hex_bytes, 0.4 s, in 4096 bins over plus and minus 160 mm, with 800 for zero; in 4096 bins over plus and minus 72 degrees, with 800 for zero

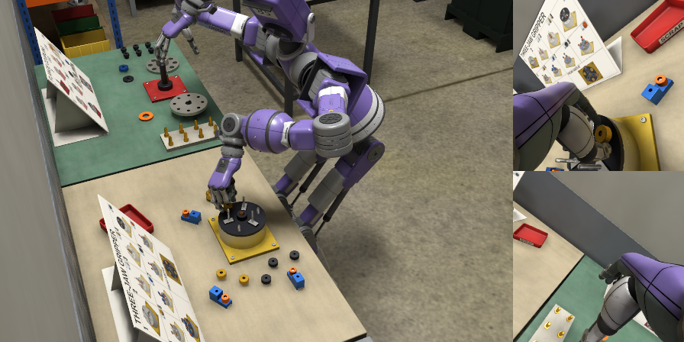R -267 880 1647, 0 100 0, -90 0 -43, 96, tips 15 -12 123, 21 106 124, 4 106 125, -13 107 122. L -109 1114 1207, 20 97 -14, 60 -1 80, 20, tips 14 -23 124, 15 -72 125, 7 -44 69, -10 -42 62. Base. Camera 1211, -1 64 77, 100 2 0

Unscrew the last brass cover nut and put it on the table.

8008008008008008000008008008008008008008008008008008008007EF80E7FC9317EFCAACAA8008008007F38027FD80080281C80180D827800800800
